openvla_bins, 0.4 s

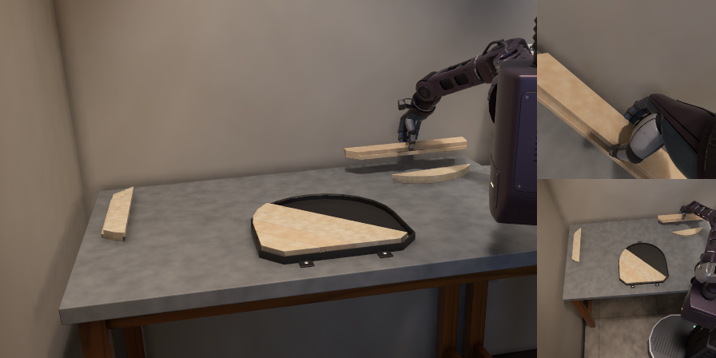R 393 -100 1662, 0 95 31, -18 -30 94, 43, tips 13 12 105, 17 68 105, 3 69 105, -11 69 102, -23 64 92. Base. Camera 527, -5 -95 -32

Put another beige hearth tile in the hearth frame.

111 130 102 125 89 116 90 128 128 128 128 128 128 128 128 128 128 128 128 128 128 128 128 128 128
